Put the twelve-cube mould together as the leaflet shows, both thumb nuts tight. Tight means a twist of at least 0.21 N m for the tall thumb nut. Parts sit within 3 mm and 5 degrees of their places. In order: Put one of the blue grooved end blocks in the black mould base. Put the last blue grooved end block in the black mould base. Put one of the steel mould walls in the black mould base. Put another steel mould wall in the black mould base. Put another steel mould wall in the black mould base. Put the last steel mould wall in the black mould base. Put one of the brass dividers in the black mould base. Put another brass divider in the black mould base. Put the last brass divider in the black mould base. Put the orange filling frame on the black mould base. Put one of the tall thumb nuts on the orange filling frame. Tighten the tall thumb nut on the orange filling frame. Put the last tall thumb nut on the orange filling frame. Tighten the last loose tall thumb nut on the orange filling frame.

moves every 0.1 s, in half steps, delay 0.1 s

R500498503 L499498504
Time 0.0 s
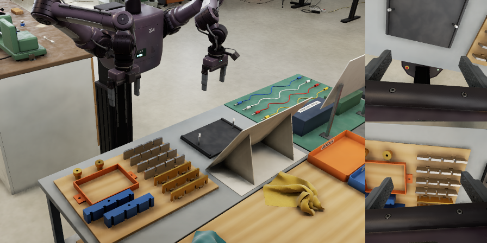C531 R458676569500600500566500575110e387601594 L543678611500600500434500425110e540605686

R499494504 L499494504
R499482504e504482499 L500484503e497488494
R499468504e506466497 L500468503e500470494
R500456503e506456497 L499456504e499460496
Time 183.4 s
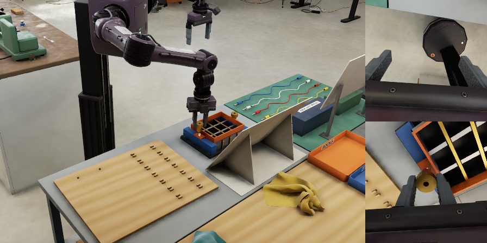C531 R532715590500600500597500525031e473620555 L528650665500600501429501430110e513566739

R499498501
R497496500500498500500
hold
hold
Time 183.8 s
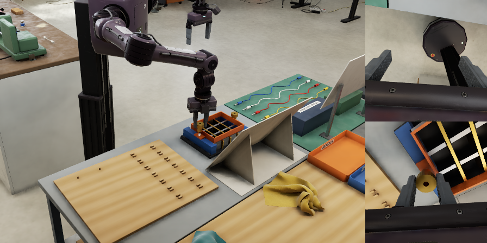C531 R532715590500600500597500526031e473620555 L528650665500600501429501430110e513566739

R499504501
R500508500499502499500e507496504
R499510501e510490507
R500508503e511496508
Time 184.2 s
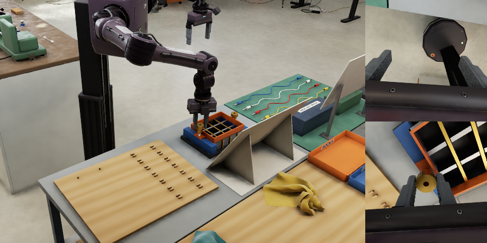C531 R532717589500600500597500525031e473619555 L528650665500600501429501430110e513566739

R499508504e509502506
R497508503e506500503
R497508503e506504503
R500504503
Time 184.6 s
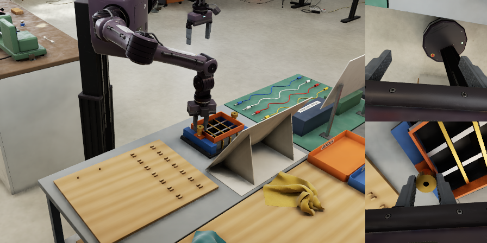C531 R532719589500600500597500525031e474619556 L528650665500600501429501430110e513566739

R499502501
R499504501
hold
hold
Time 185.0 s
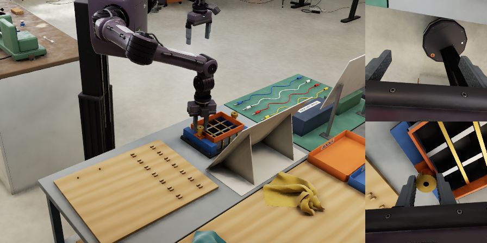C531 R532720589500600500597500525031e474619556 L528650665500600501429501430110e513566739

R499502501500548500500
R499502501500598500500
R499502501500614500500
R500500503501616499500
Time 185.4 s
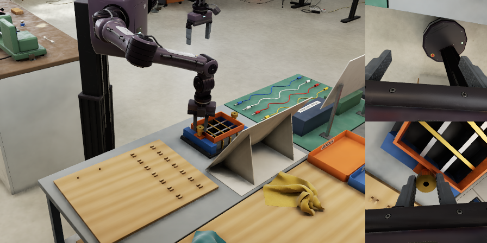C531 R532720589500600499598500479031e474621555 L528650665500600501429501430110e513566739

R500500503501618499500
R500500503500618500500e501512501
R500502503500618500500
R500502503500616500500
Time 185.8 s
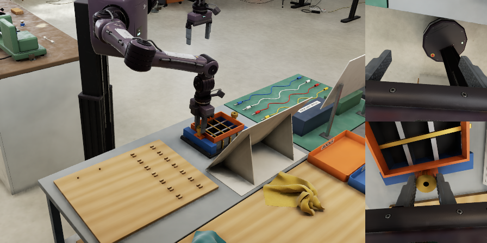C531 R532720589500600500546500411031e473625555 L528650665500600501429501430110e513566739

R500502503500616500500
R499502501500618500500e501500501
R500502500500618500500
R500502500500616500500e501506501
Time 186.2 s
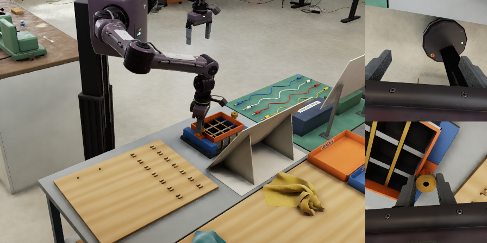C531 R532720589500600500460500408031e472627555 L528650665500600501429501430110e513566739

R500502500499616499500e506496503
R500502500499616499500
R500502500500618500500e501508501
R500502500500618500500e507498504
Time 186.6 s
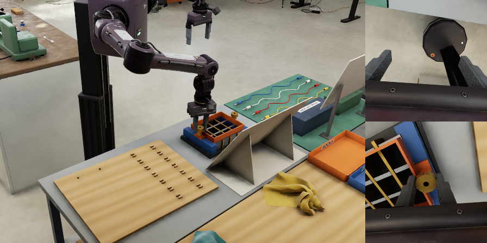C531 R532720590500600500401500483031e472627555 L528650665500600501429501430110e513566739

R500502500499616499500
R500502500500616500500e501506501
R500500500500618500500e506496503
R500500500500618500500
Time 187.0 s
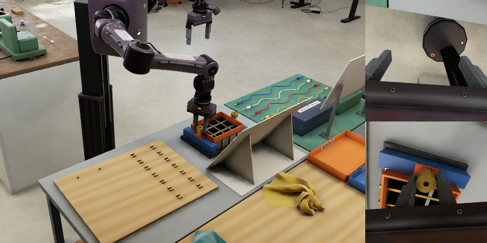C531 R532720590500600501418500557031e472627555 L528650665500600501429501430110e513566739

R500500500500616500500e507504504
R500500500500616500500e507498504
R500500500500616500500
R500502500500616500500
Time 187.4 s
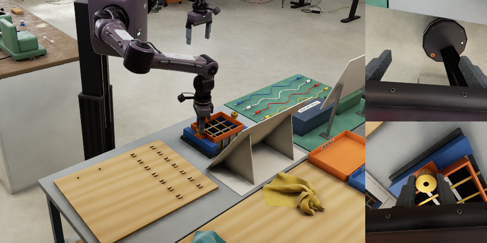C531 R532720589500600500492500600031e472627555 L528650665500600501429501430110e513566739

R500502500500616500500e504516504
R500502500500610500514
R499502501500578500511
R499502501500542500500
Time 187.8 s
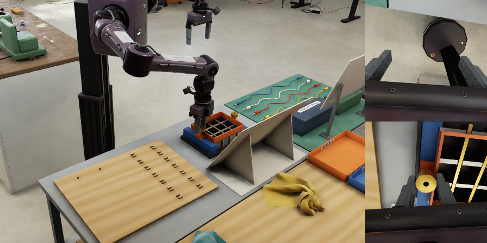C531 R532720589500600500567500574031e471630555 L528650665500600501429501430110e513566739

R499504501500518500500
hold
hold
R497496503
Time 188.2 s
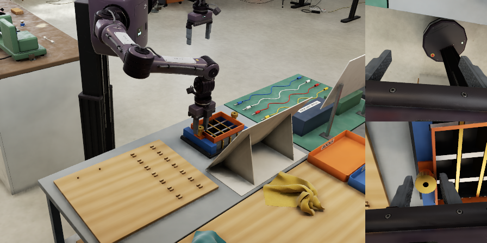C531 R532721589500600500576500565042e471631555 L528650665500600501429501430110e513566739

hold
hold
hold
R499498501500452500500
R499498501500404500500e510486504
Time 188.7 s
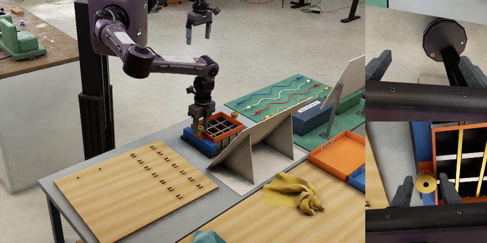C531 R532720589500600500573500569042e471630555 L528650665500600501429501430110e513566739

R499498504500390500500
R497496503499388499500
R499496501500388500500e510482504
R499498501500388500500
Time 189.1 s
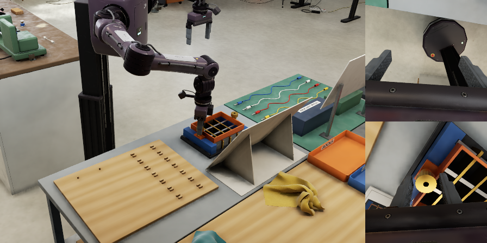C531 R532720589500600500497500600042e472627555 L528650665500600501429501430110e513566739

R499498501500386500500
R497498503500388500500
R497498503499388499500e511482505
R499498501499388499500
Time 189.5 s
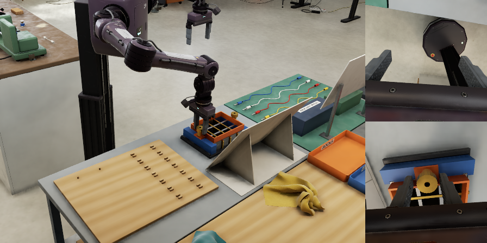C531 R532720589500600501430499571042e473625555 L528650665500600501429501430110e513566739

R499498501500388500500
R499500501500388500500
R499498501500388500500e511482508
R497498503500388500500
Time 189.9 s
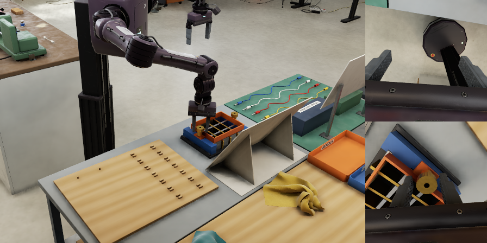C531 R532720589500600500400500493042e474621555 L528650665500600501429501430110e513566739

R499498504500388500500
R497498503500388500500e511480508
R499498501501388499500
R499498501500388497500
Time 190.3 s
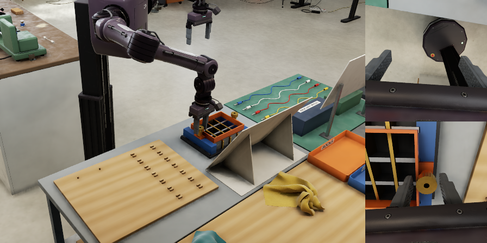C531 R532720589499600500440500420042e475617557 L528650665500600501429501430110e513566739

R497500503499388499500e511476511
R499498504500388500500
R499496501500388500500e507494507
R499496501500388500500e503506500
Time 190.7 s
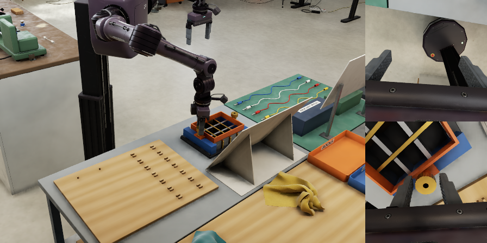C531 R532720590500600500531500405042e477612558 L528650665500600501429501430110e513566739

R497498500500388500500e504508501
R499500501500394500460
R497500503500426500460e503502503
R497496503500460500460e497510497
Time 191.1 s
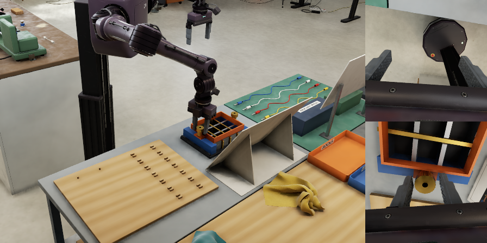C531 R532721589500600500590500457042e477612558 L528650665500600501429501430110e513566739

R499498501500484500500
R499498501
R499498501500500500466
hold
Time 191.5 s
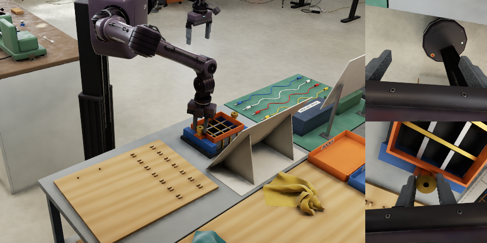C531 R532720589500600500595500467032e476613558 L528650665500600501429501430110e513567739

hold
hold
R501498501499548499500
R501498501499594499500
R501498501500612500500
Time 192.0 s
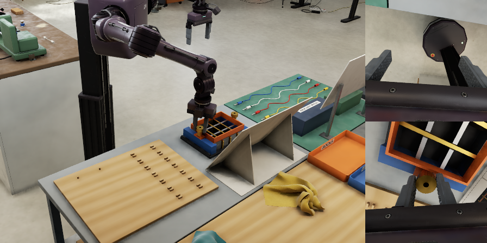C531 R532720589500600500589500454031e476614558 L528650665500600501429501430110e513567739

R501498501500614500500
R501498501499614499500
R501498501499614499500e500516500
R500498500500614500500
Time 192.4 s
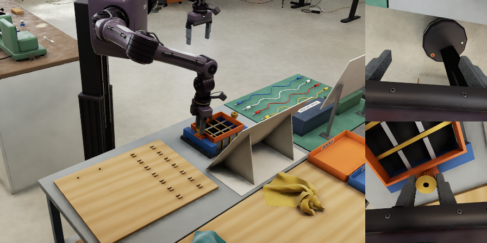C531 R532720589500600500525500403031e474619556 L528650665500600501429501430110e513567739

R500498500500614500500
R500498500499612499500
R501498501499614499500
R501498501500614500500e501514501
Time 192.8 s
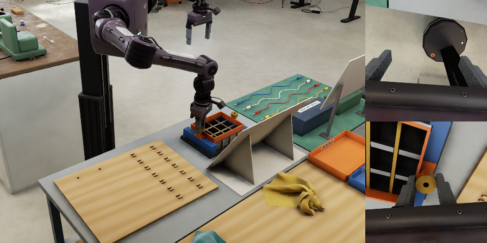C531 R532720589500600500435500424031e473624555 L528650665500600501429501430110e513566739

R501498501500614500500
R501498501500614500500
R500498500500614500500
R500498500499614501500e503510503
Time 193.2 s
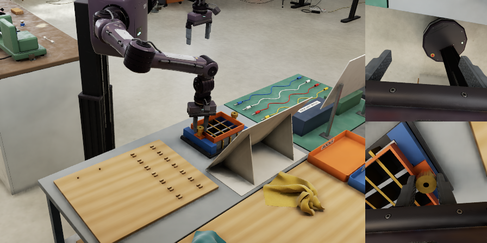C531 R532721590500600501401500488031e472626555 L528650665500600501429501430110e513566739

R500498503499614501500e509500506
R500498503500612500500e507496504
R499498501500612500500
R499498501500612500500e507502504
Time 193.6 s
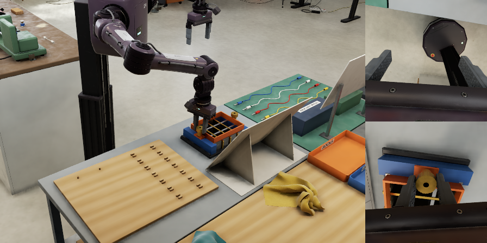C531 R532721589500600500426500567031e472627555 L528650665500600501429501430110e513566739

R499498501500612500500e506496503
R499498501500612500500
R499498501500612500500
R499498501500612500500e504514504
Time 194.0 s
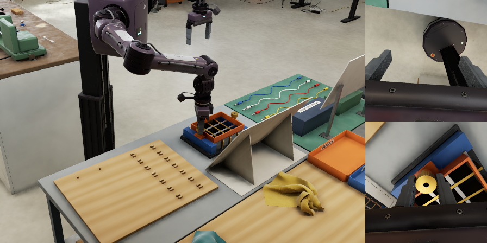C531 R532721589500600500502500600031e472628555 L528650665500600501429501430110e513566739

R500498503500606500514
R500498503500574500511
R500498503500538500500
R500498503500516500500
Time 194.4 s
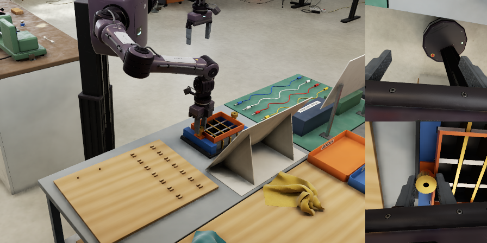C531 R532721589500600500571500571041e471631555 L528650665500600501429501430110e513566739

hold
hold
hold
hold
hold
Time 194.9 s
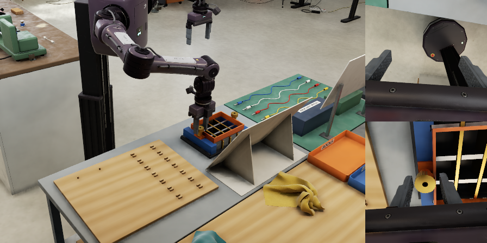C531 R532721590500600500573500568042e471631555 L528650665500600501429501430110e513566739

hold
R497500503500452500500
R497500503500404500500e509482503
R499498501500390500500
R499496501500388500500
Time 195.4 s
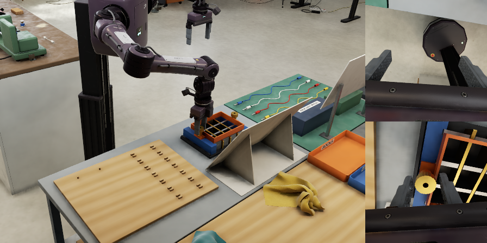C531 R532721589500600500535500594042e472628555 L528650665500600501429501430110e513566739

R497498503500386500500
R499498501499388499500
R499498501499388499500e511484505
R499498501500388500500
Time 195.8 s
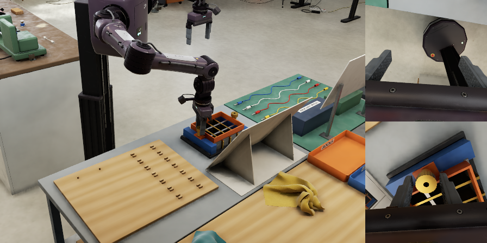C531 R532721589500600500462500593042e472627555 L528650665500600501429501430110e513566739

R499498501500388500500
R499498501500386500500e511482505
R499498501500386500500
R497496503500388500500
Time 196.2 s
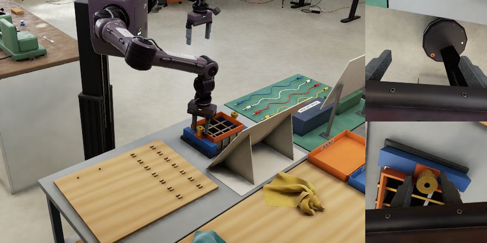C531 R532721589500600500402500521042e474622556 L528650665500600501429501430110e513566739

R497496503500388500500
R497498503500388500500e513482510
R500498503500388497500
R500498503500388497500
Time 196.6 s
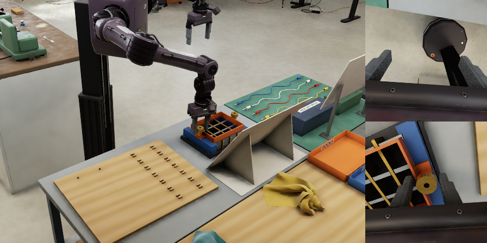C531 R532721589499600500414500449042e475619556 L528650665500600501429501430110e513566739

R497498503500388500500e513478510
R499498501500388500500
R499498501500388500500
R499498501500388500500
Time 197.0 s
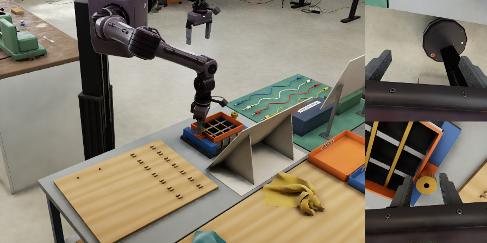C531 R532721589500600500493500400042e477613558 L528650665500600501429501430110e513566739

R499498501500386500500e507492507
R499498501500386500500e504498504
R496498501500388500500e501502501
R497498503500394500460
